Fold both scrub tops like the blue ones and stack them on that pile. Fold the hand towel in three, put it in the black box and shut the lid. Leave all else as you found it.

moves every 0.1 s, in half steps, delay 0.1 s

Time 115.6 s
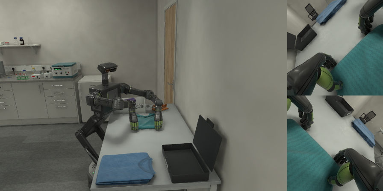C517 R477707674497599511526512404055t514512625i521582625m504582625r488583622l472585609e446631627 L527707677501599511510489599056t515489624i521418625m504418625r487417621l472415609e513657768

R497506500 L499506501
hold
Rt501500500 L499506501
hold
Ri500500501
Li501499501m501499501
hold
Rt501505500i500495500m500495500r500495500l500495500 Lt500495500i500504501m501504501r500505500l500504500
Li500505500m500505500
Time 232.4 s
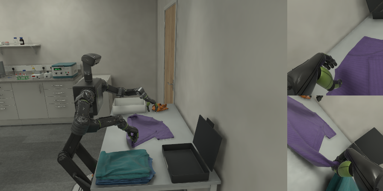C517 R476685578505600502590495543000t515547623i522552626m505547626r487547622l473549610e407619507 L518673693505600500400505507046t515484624i521423626m504423625r488422622l472420609e436643748

R496498521 B501489501
R496496518 B501491500
R496498518 B500492500
R496498516 B500493500
R496498513 B500495500
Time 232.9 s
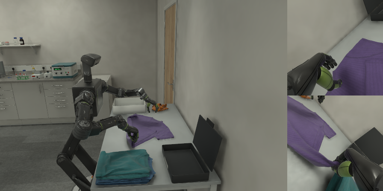C517 R476685578505600502590495543000t515547623i522552626m505547626r487547622l473549610e411623503 L518673688505600500400505507046t515484624i521423626m504423625r488422622l472420609e437643743

R496498510 B501496500
hold
L499498501
R499498501
hold
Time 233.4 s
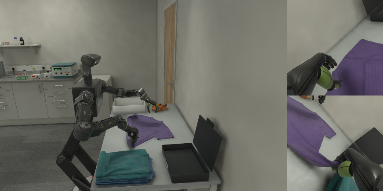C517 R476685578505600502590495543000t515547623i522552626m505547626r487547622l473549610e412625502 L519673687505600500400505507046t515484624i521423626m504423625r488422622l472420609e437643741

hold
hold
hold
L513498493500498500500
L529500484500496500500
L550502473500492500500
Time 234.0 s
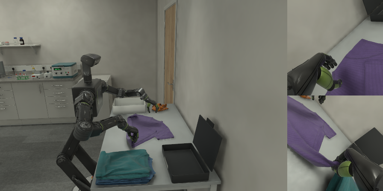C517 R476685578505600502590495543000t515547623i522552626m505547626r487547622l473549610e412625502 L519673686505600500400505506046t515484624i521423626m504423625r488422622l472420609e438643740

L564506467500490500500
L570512464500488500500
L570518464500488500500
L566526466500486500500
L560534466501484499500
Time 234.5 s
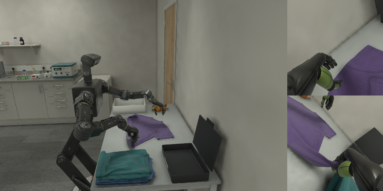C517 R476685578505600502590495543000t515547623i522552626m505547626r487547622l473549610e412625502 L536676678504600500400504497046t515484624i521423626m504423625r488422622l472420609e451644725

L553542465501484499500
L546548466500484500500
L536558471500488500500
L528562477500492500500
L517554485
